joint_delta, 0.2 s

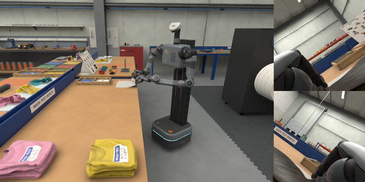R joints -39 70 -22 123 -78 -48 137, 410 -316 53, 72 -6 -70, 69 -14 71, 0, tips 15 41 125, 24 52 125, 6 47 125, -13 47 121. L joints 0 13 -48 103 -30 -13 43, 496 -112 54, 51 -50 -70, -56 41 -71, 0, tips 16 -41 124, 24 -51 125, 6 -48 125, -13 -48 121. Torso joints 650. Base. Camera 1476 1348 606, -52 -78 -35, -83 56 1

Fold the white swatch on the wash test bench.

R525547532500558571500500t503515495i499491497m500496498r500500500 L519503490519475418555500t506466482i498522489m500511494r500500500 B500500500
